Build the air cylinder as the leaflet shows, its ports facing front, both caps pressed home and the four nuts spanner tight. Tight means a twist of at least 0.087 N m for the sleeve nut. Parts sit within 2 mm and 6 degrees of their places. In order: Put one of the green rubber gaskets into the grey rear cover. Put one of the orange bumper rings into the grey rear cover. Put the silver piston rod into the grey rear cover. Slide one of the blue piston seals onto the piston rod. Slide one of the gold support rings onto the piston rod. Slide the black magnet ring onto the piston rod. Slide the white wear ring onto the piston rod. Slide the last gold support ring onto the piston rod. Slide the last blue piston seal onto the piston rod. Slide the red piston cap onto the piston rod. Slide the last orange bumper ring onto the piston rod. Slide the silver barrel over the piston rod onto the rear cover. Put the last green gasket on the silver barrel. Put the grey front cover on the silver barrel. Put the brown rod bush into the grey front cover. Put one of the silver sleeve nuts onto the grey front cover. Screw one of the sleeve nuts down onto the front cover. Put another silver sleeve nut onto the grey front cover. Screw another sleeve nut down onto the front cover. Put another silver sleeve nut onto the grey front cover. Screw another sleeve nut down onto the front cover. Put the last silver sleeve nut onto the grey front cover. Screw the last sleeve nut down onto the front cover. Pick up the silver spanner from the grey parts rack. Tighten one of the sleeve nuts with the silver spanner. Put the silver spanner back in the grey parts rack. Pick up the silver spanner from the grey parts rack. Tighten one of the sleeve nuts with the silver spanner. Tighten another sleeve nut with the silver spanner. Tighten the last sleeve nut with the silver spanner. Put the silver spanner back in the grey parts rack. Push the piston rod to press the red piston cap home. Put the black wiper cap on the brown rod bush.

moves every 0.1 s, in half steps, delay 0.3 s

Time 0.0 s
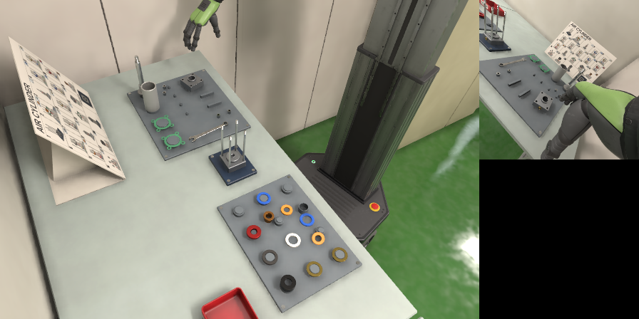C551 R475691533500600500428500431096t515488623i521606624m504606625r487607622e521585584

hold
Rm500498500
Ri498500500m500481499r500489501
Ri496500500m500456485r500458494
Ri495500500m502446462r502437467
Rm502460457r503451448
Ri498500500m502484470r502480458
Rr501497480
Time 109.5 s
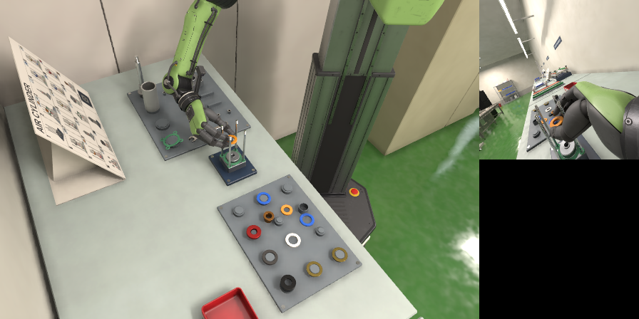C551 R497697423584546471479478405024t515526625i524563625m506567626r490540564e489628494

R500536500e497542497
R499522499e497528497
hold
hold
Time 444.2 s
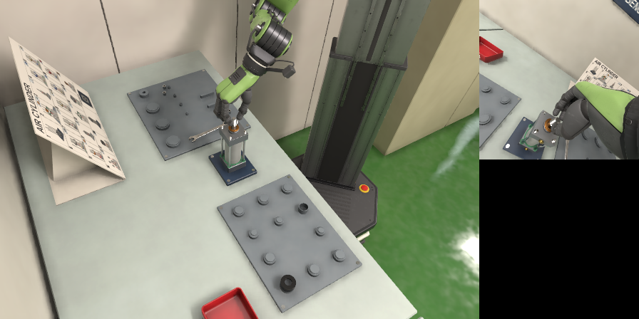C551 R500671423499600500410499457015t515531624i524561625m506560624r490541564e522649503

R486518560500536500500t500491500i500510501m500510501
R493530558501536499500t500497500i500503500m500503500
R497540557501536496500t500492500i500507500m500508500
R497548557501536496500t500498500i500501500m500502500
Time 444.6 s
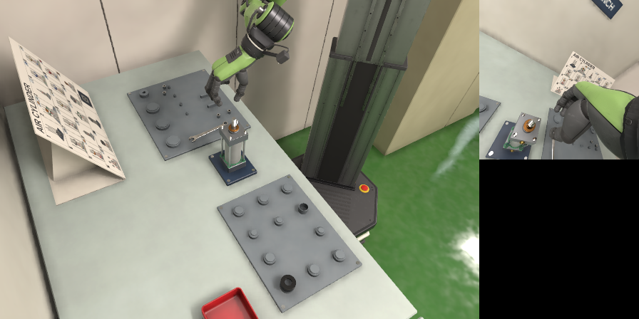C551 R495666434497600499402496480033t515523624i524571626m506571625r490541566e516644510

R497554557501536496500t500494500i500506500m500506500
R497556557503536497500t500497500i500503500m500503500
R500556557503534497500t501495500i500505500m500505500
R502558555501534499500
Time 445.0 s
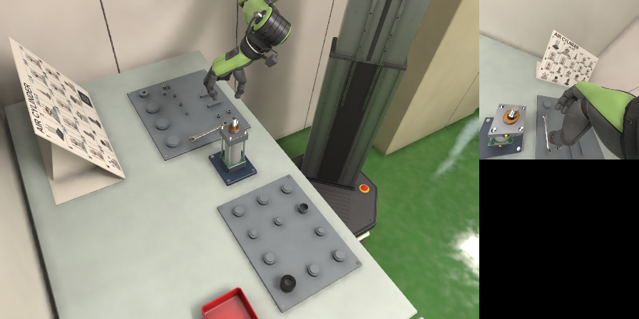C551 R495675446499600500400499507046t514516624i524577626m506578625r490541566e517643518

R503560556501536499500t500495500i500504500m500504500
R503560556501536499500
R505560558500536500500t500496500i500504500m500504500
R506560556499534501500t500497500i500504500
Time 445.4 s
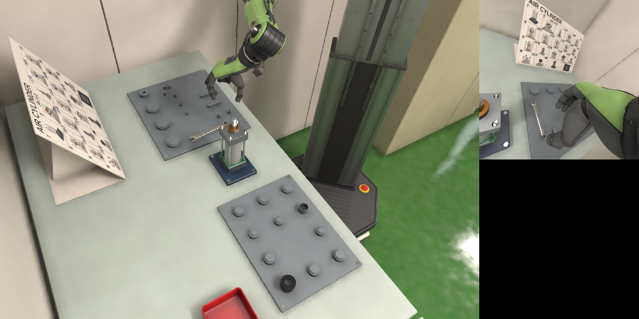C551 R495686456501600501404501528056t515512624i524582626m506583625r490541566e519643523

R507558555500532503500t500497500m500503500
R507552549500530503500t500496500i500504500m500504500
R506542541500524503500
R504528528500516503500
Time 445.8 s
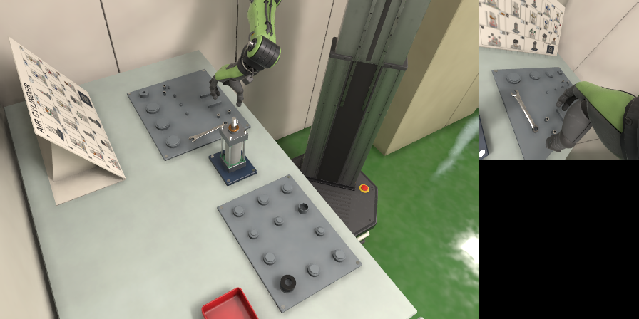C551 R496700469501600500416501555066t515507625i524587626m506587625r490541566e525644529

R502514515501508501500
R502504504
hold
hold
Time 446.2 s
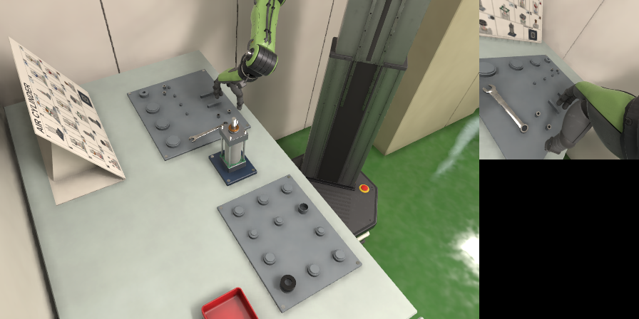C551 R497708477500600500426500567072t515504625i524591626m506591625r490541566e528644531

hold
Rt500498500i499502500m500495499
Rt500493500i496507500m499478491
Rt500488499i493512499m499458470
Rt500488499i493512498m500462456
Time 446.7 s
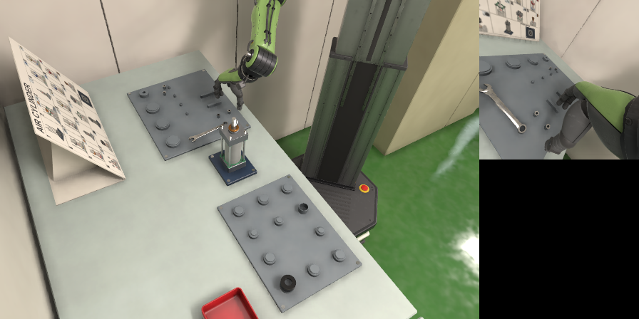C551 R497708477500600501426500567072t515503625i524591626m506589625r490541566e528645531

Rt500491499m501479465
hold
Rm501498493
Rm500500495
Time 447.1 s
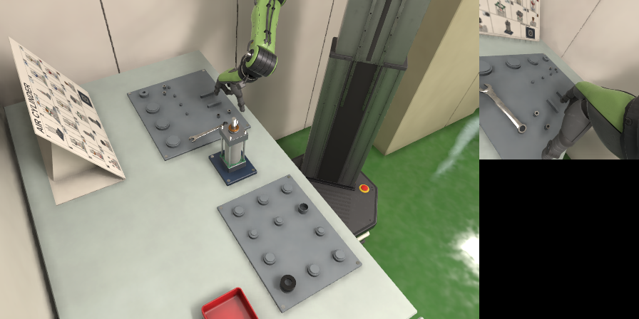C551 R497708477500600501426500567071t515489623i516605624m506544582r490541566e528645531

hold
hold
hold
hold
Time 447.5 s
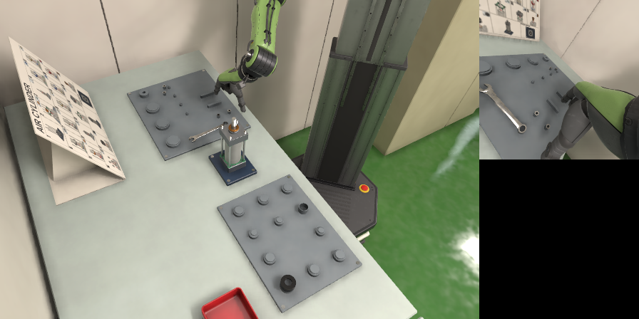C551 R497708477500600501426500567072t515488623i516605624m506544574r490541566e528645531

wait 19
R501510499499508501500t500504501i499499500
R501522496499516501500t500515502i499491502
R501528496500520500500t500517501i500488501
R500528497500518500500t500514501i500490500
R503526500500514500500t500512500i500494499
R501522501500512500500t500514500i500491499
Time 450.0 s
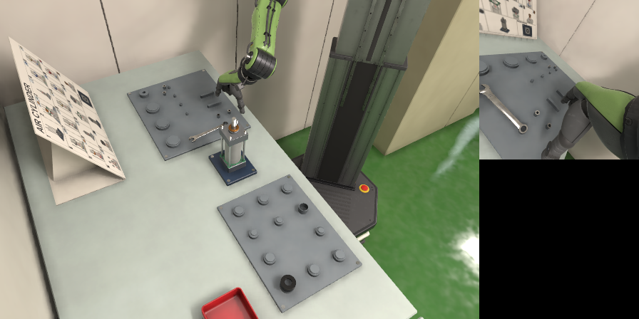C551 R497711477500600500431500572058t515497624i515597626m506544574r490541566e529647528

R501518501500510500500t500513500i500489500
R500514500500508500500t500511500i500489500
R500510497t500509500i500488500
R499506499500502500500t500508500i500488500
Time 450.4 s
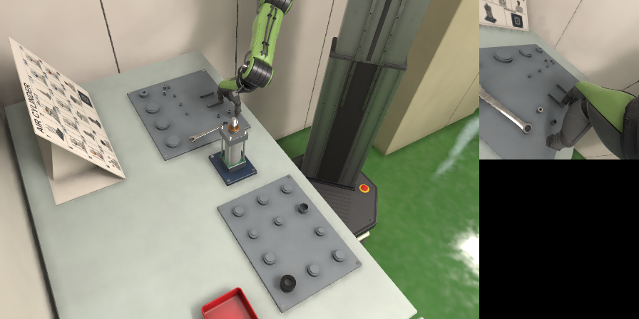C551 R497716477500600500439500579035t515515625i515585625m506544574r490541566e531649525

R500504500t500500499i500496499
Rt501513497i501486497m500500498r500500498
Rt500501500i500497500m500500501r500499500
Rt501513497i501487497m500500499r500500499
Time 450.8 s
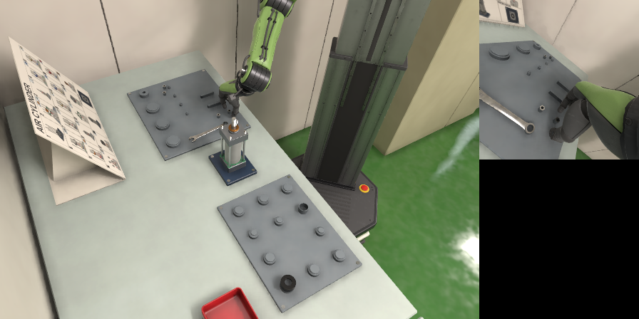C551 R497718476500600500441500581017t515526625i515571626m506543574r490541566e532650524

Rt502522492i503478492m500500497r500500497
Rt500500501i500499501m500500501r500500501
Rt499492503i499508503
Rt500496501i500503501m500500501r500500501
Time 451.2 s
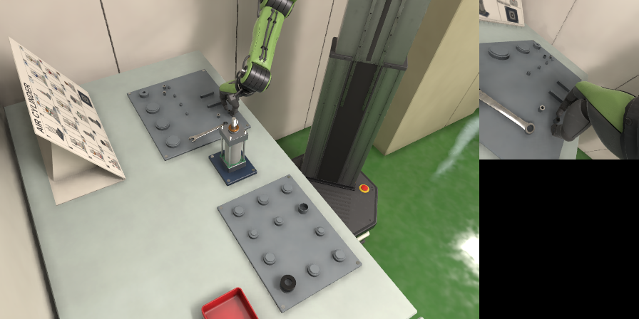C551 R497719476500600500442500581007t515532623i516564624m506543574r490540565e532650524

Rt500505499i500495499m500500497r500500497
hold
Rt500502501i500499501m500500502r500500502
Rt500497501i500503501r500500503
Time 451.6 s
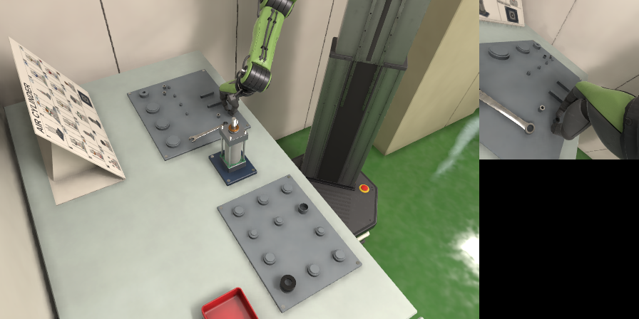C551 R497719476500600500441500581005t515532624i516562625m506543573r490540565e532650524

Rt500502499i500498499m500501501r500500501
Rt501506498i501494498m500500497r500500497
R500498500
R500492500499498501500t500505499m500500497r500500497
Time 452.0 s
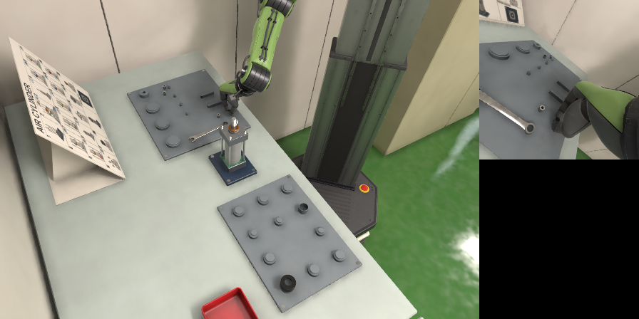C551 R497718476500600500441500581002t515535624i516560625m506543574r490540566e532650524

R500486500499494501500i500496499m500500497r500500497
R501482501500490500500m500500497
R501478501500488500500m500500497r500501497
R500478500500488500500m500500497
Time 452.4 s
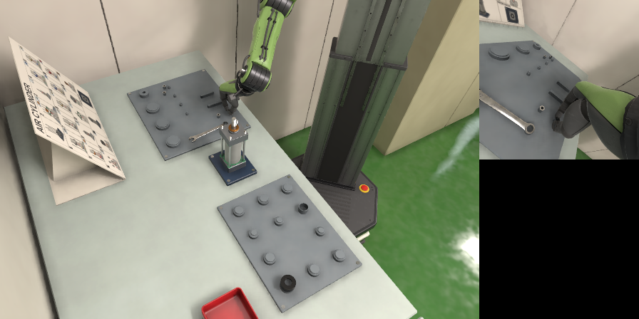C551 R497717476500600500441500580000t515537623i516558624m506543570r490540562e531649525

R500482500500490500500
R500490500m500501498r500501499
hold
hold
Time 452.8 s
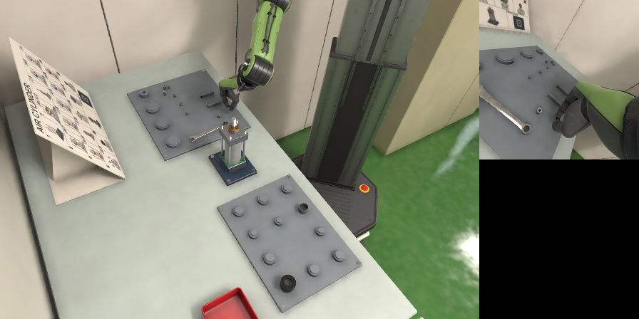C551 R497713476500600500434500575000t515537623i516558625m506544566r490541559e530647528

R500492492501494499500
R498486485500488497500
R497476476500480497500
R498470469501474496500
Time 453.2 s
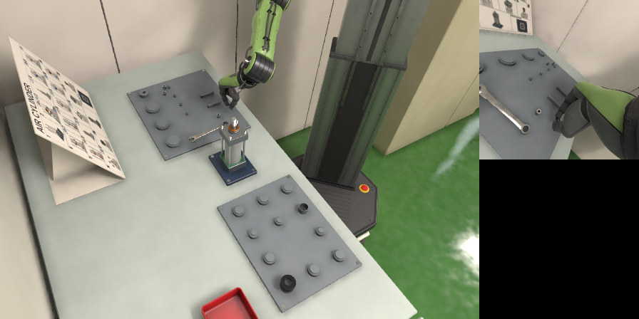C551 R497712477500600500433500574000t515537623i516558625m506545565r490542558e529647528

R497464462501470496500
R496462459501466496500
R499460459501466496500
R502458459500466497500
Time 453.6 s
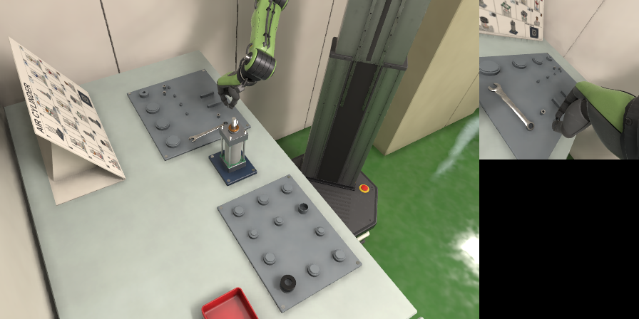C551 R497707471503600500422502563000t515537623i516558625m506545565r490542558e527646527

R502460459500466497500
R504460460500464497500
R504462460501464499500
R504464463500466500500
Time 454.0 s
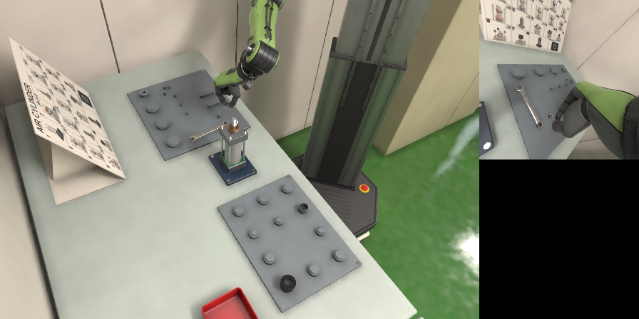C551 R496698463506600502409504542000t515537623i516558625m506545565r490542558e524645525

R505464461500466500500
R506464460499466501500
R506466460499466501500
R508468461499466501500
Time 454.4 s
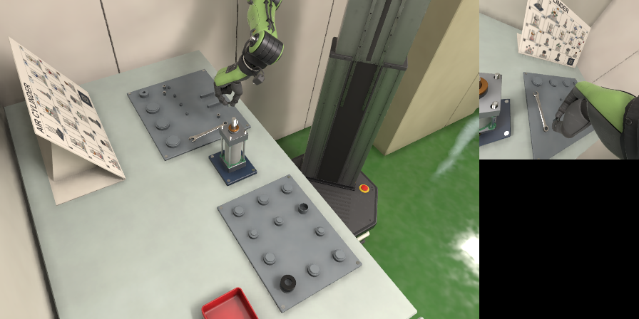C551 R497691455506600504402505518000t515537623i516558625m506545565r490542558e522644523

R510470458497464503500
R512472457497464503500
R512476454497466503500
R513480450496468502500
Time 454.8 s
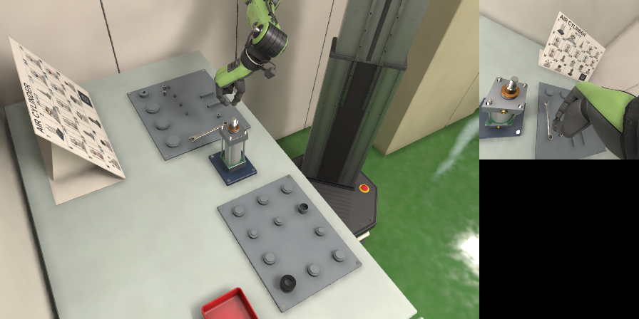C551 R498684448504600505400504496000t515537623i516558625m506545565r490542558e520644521

R516484447495468503500
R516490450493470502500
R512504465494478500500
R507514480497486500500
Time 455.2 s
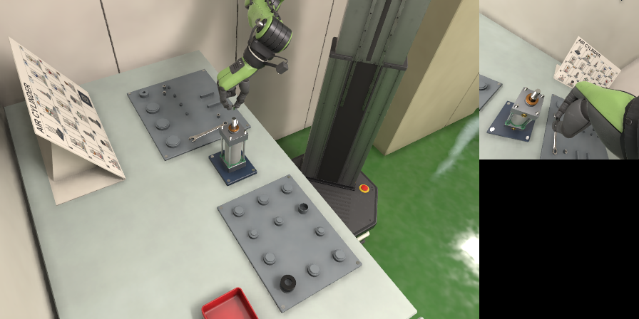C551 R500679437501600503405502468000t515537623i516558625m506545565r490542558e522647516

R502512491500492500500
hold
hold
hold
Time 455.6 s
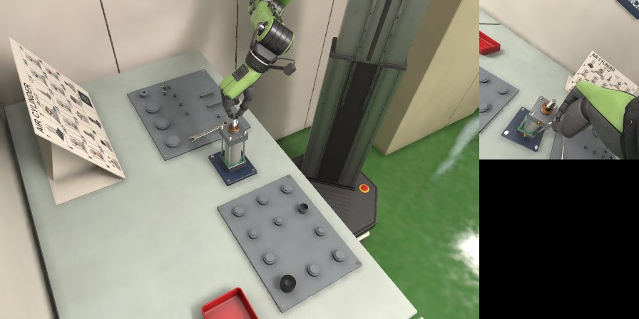C551 R502679430500600500411500455000t515537623i516558625m506545565r490542558e524648514

R503502500
R503504500497498500500
R500508500
R499506501500498500500
R500504500
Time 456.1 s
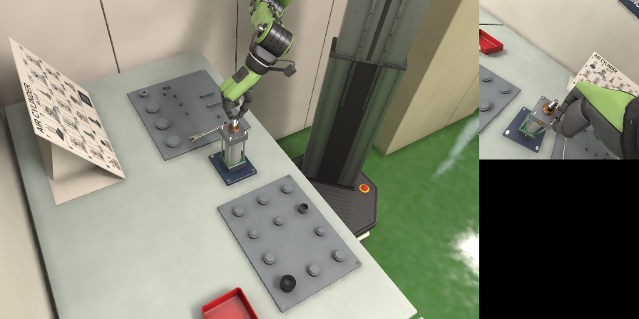C551 R503680430500600500411500454000t515537623i516558625m506545565r490542558e524648514

hold
hold
hold
R500502500500498500500
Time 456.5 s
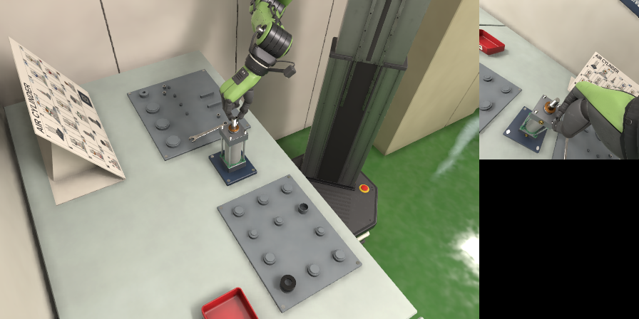C551 R502681430500600500412500453000t515537623i516558625m506545565r490542558e524648515

hold
R500504500500498500500
hold
R501502499t501505499r500501499
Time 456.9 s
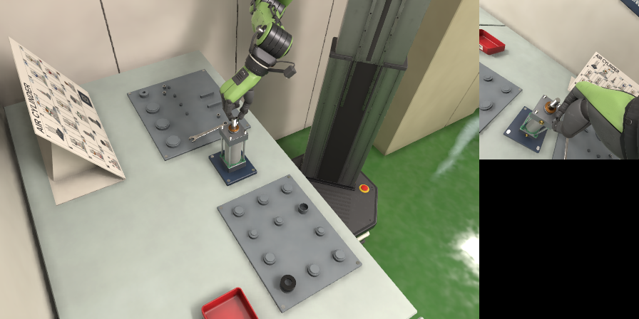C551 R502681430500600500412500452000t515537623i516558625m506545565r490542558e524648515

hold
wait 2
R506502503t501502499i500498499
R510502507t500500499i500499500
R508502510t500498500i500501500
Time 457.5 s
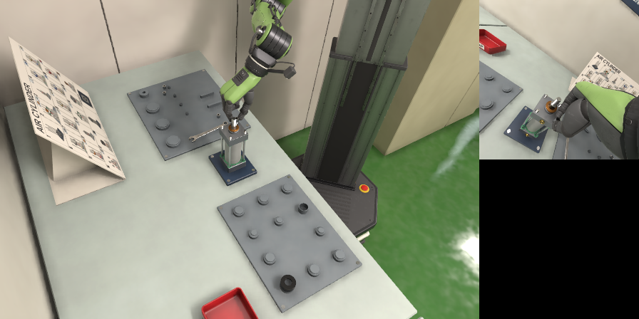C551 R503682430500600500413500452000t515537624i516558624m506545565r490543557e525648515

R503502508t500496501i500500499
R502502507501500501500t500495501i500500499
R500502508
R500502508
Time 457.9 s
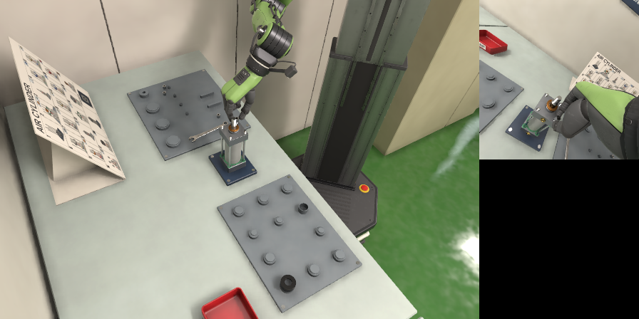C551 R503682431500600499413500451002t515536623i515563626m506545565r490543557e525648517

R502500507i500497499
R503500505
R503500505i501496499
R503498505i501496499
